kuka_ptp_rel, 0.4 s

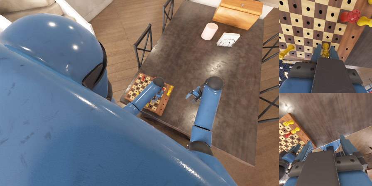R joints -24 25 85 0 -110 24, 532 -11 206, 0 0 -100, 0 -100 0, 94. L joints 2 0 92 0 -92 15, 434 227 58, 0 0 -100, 29 -96 0, 31. Torso joints 766. Camera 75 44 911, 32 31 -89, 69 -72 0

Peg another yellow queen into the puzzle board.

L: PTP_REL {A1 -0.27, A2 0.00, A3 3.36, A4 0.00, A5 -3.36, A6 0.28}
